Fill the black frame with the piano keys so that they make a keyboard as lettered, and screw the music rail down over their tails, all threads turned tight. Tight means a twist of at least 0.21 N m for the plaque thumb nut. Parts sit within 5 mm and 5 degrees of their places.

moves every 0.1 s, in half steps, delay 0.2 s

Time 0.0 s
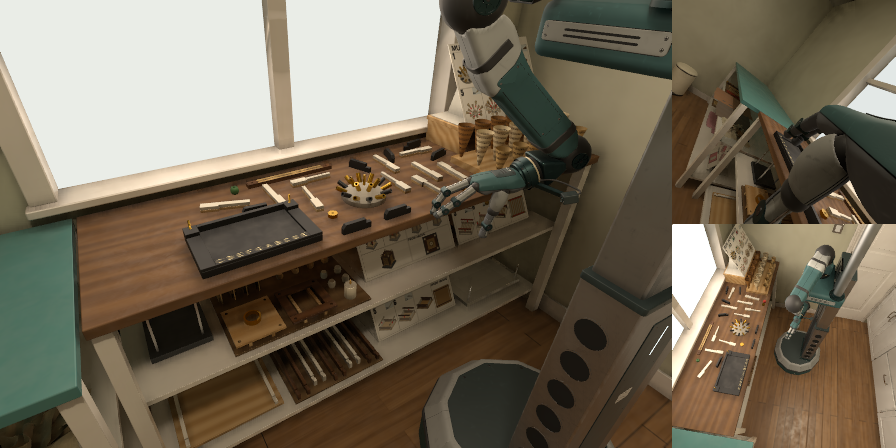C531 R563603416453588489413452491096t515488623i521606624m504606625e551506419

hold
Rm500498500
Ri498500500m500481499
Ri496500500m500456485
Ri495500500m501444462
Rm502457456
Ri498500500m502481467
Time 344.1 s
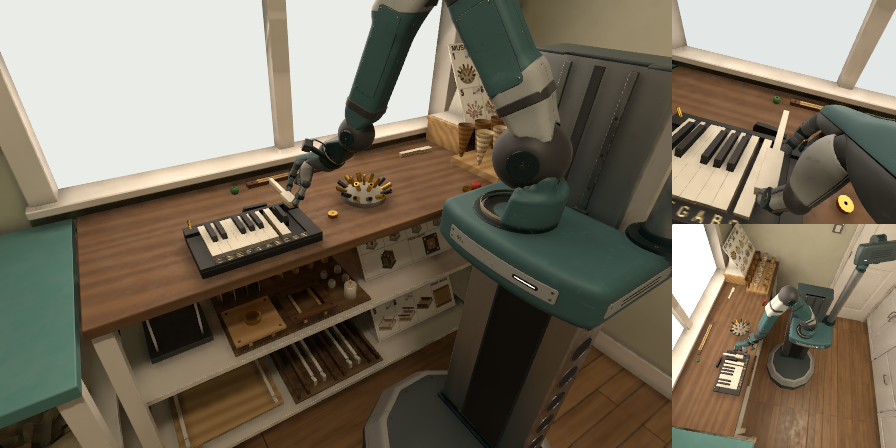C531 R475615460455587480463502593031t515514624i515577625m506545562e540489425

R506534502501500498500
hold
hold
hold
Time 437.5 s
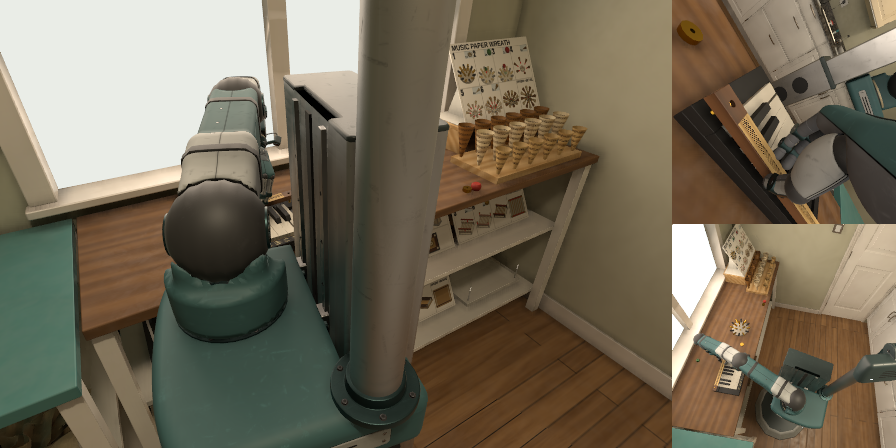C531 R448625476474594479551495414017t516531624i522564625m505562625e456549426

R497510501
R497510501
R497508501500500500500t499515495i498488496m500497499
Rt500505499i499496499m500499500
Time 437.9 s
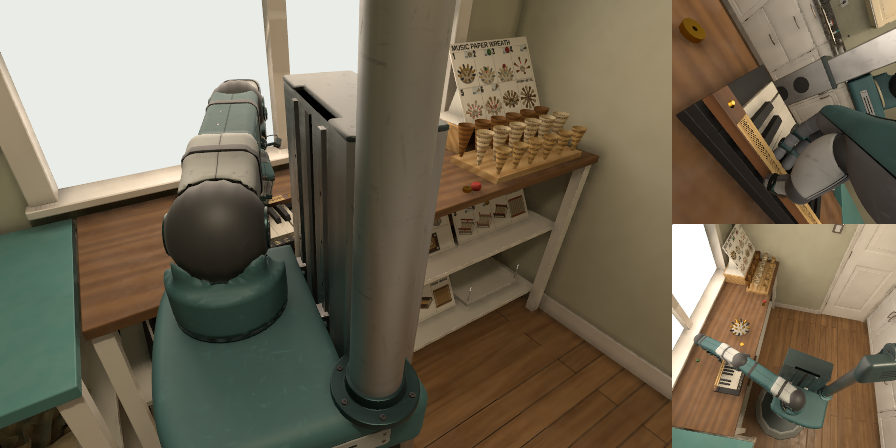C531 R448627476474594479551495414017t515531624i522564625m505563624e456551426

Rt500499500i500501500m500501500
Rt500497500i501503500m500503500
Rt500495500i501505500m500506501
Rt500491500i500508500m500510501
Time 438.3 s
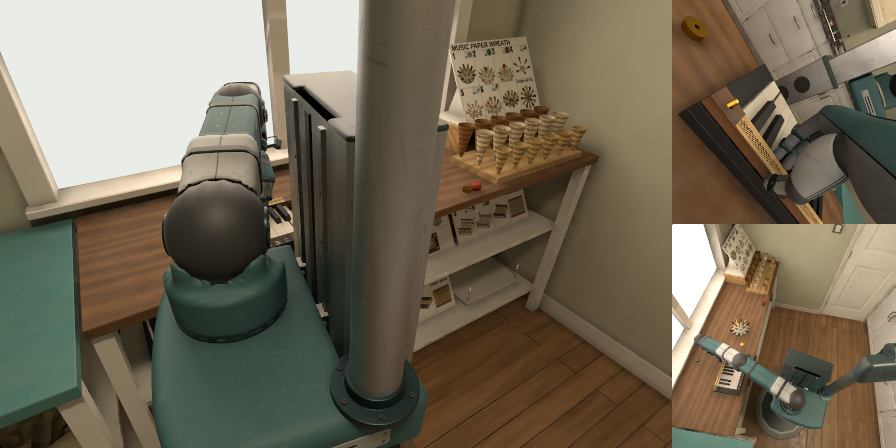C531 R448628476474594479551495414020t515529624i522566626m504563624e456552426

Rt500493500i499505500m500507501
Rt500496500
hold
hold
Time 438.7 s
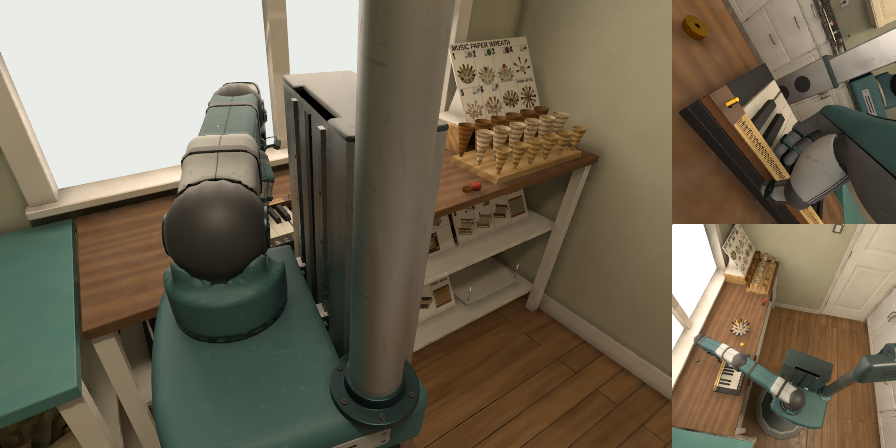C531 R448628476474594479551495414035t515522624i522572626m504572625e456552426

R501498498
R501488498
R500474500
R500468500
R500470500
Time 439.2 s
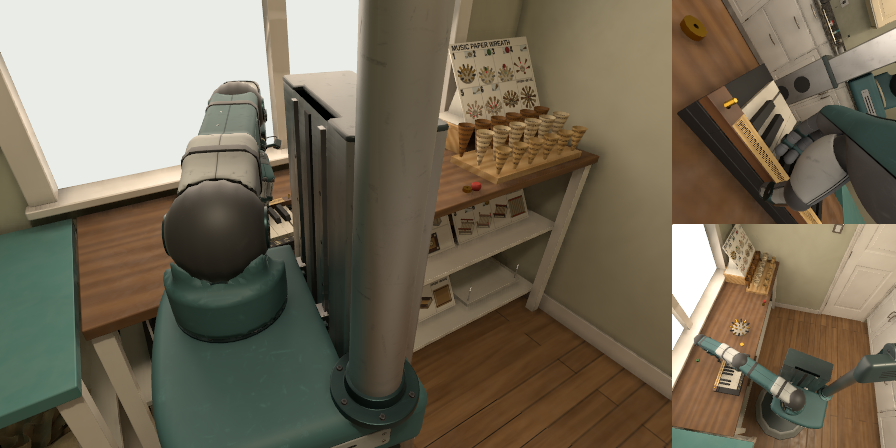C531 R448626476474594479551495414036t515521624i521572626m504572625e456549426

R500480500
hold
hold
hold
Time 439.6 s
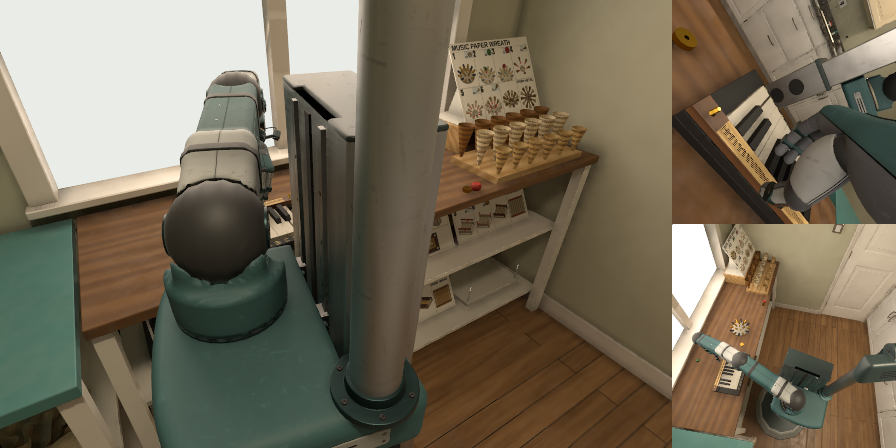C531 R448621476474594479551495414036t515521624i521572626m504572625e456546425

hold
hold
R502500501
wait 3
Rt500499500i500502500
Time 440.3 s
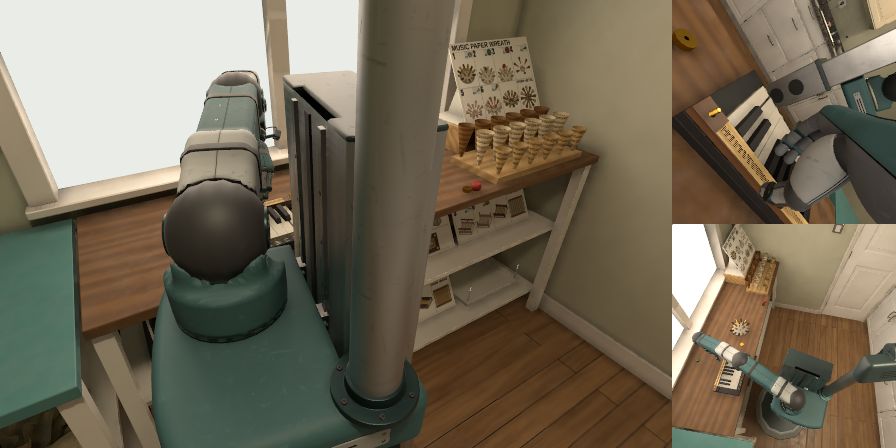C531 R448621476474594479551495414036t515521624i521572626m504572625e456547425

Rt500492502i499510502m500491494
Rt500480501i497522501m501475477
Rt500472500i495527499m501474462
Rt500474497i495523496m503482459
Rm502494475
Rm500500487
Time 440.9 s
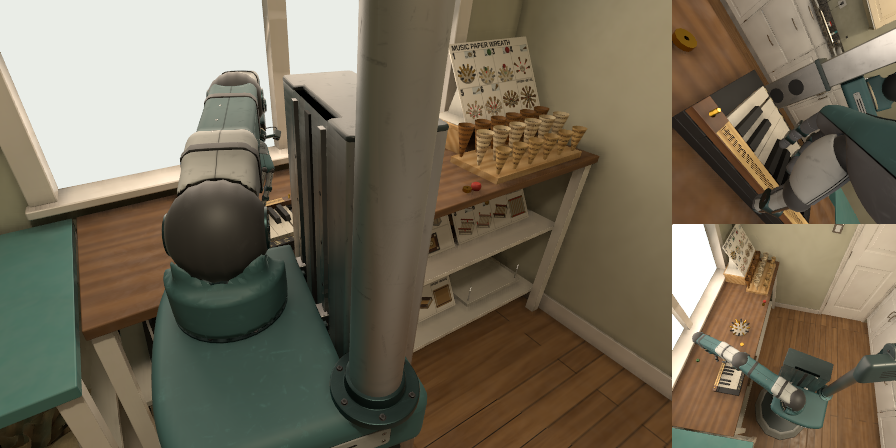C531 R448621476474594479551495414058t515498626i517597626m506546596e456547425

Rm500500495
Rm500500496
B496500505
B485500520
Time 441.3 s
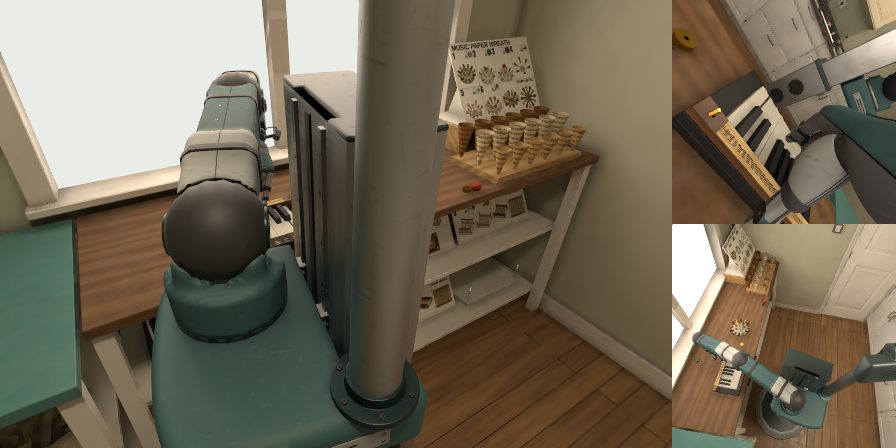C531 R448621476474594479551495414070t515488623i515602625m506544576e456547425

B472499537
R503500499 B464498549
B466498546
B477499531
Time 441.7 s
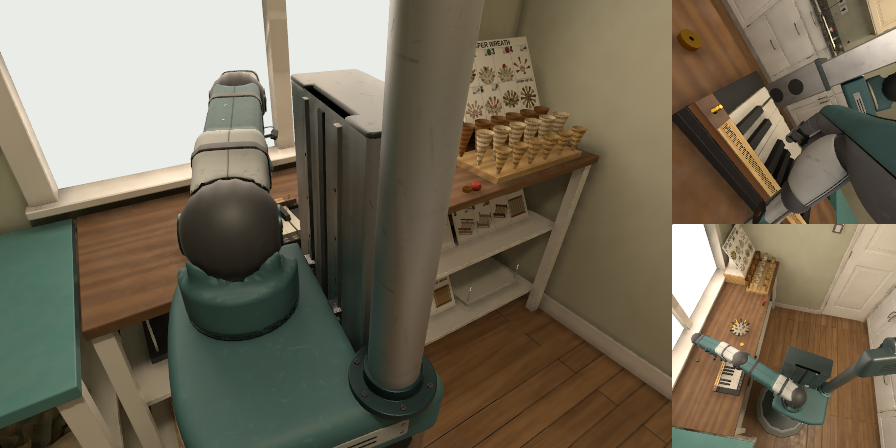C531 R447621477476594477557495418070t515487623i515602625m506544574e459546427

R497498501 B489500512
R498498499 B489500500
B477500497
B462500499
